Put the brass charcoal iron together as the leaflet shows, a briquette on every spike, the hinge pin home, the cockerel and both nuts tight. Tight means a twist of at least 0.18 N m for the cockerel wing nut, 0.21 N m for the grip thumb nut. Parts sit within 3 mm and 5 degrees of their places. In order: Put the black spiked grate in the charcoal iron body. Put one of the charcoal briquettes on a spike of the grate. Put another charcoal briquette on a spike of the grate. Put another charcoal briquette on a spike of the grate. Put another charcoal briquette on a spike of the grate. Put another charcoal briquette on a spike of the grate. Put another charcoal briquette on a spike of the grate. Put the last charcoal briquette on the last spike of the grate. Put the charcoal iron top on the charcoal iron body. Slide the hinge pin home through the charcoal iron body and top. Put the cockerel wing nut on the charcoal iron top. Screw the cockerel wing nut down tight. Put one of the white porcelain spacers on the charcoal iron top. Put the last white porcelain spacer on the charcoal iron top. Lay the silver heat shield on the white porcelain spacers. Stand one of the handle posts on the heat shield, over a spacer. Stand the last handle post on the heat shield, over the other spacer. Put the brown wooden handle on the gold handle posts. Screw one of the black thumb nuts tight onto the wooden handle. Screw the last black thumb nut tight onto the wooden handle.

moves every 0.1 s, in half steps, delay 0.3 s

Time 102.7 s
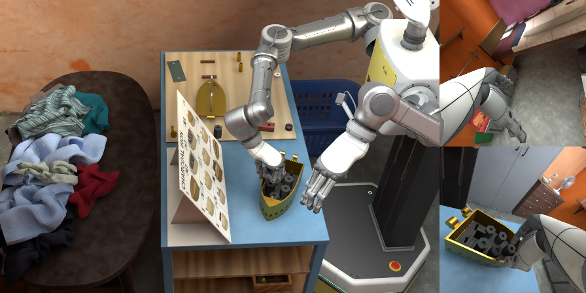C545 R547835547500600498589499454018t515527634i516575635m507546579r489543571e553771637 L566745457500600500572500570104t509510633i525388635m507387635r489387631e665734470

R448498598502510500500e487502579
R448498598502510498500e492502574
R446498597502508498500e495502566
R446500599502508500500e498498565 Le493506497
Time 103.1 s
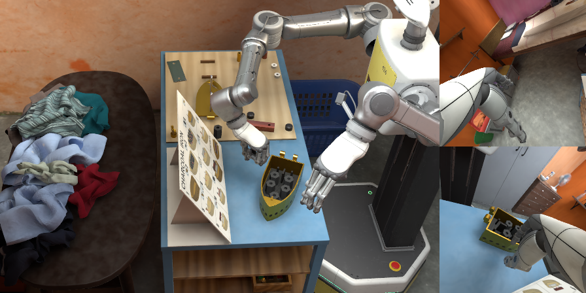C545 R536835567500600498586499449018t515527634i516575635m507547580r489543571e547770655 L566745457500600500572500570104t509510633i525388635m507387635r489387631e665733470

R448500598502510500500e500500563
R448498598502510500500e501502559 Le489510496
R449496594502508500500e506500552
R451500592502508500500e505504546
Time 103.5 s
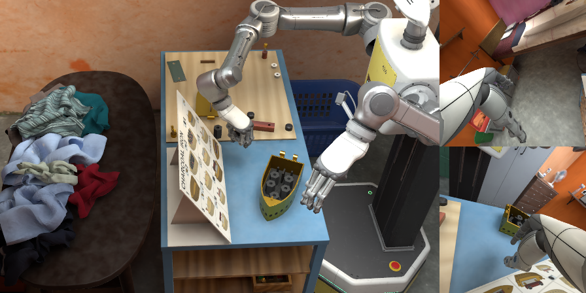C545 R525835587500600499583499444018t515527634i516575635m507547580r489543571e546769672 L566745457500600500572500570104t509510633i525388635m507387635r489387631e666733470

R458504577502508500500e504506533
R468516561e502514519
R482534539500502500500e501518506
R492544521500502500500e500528500
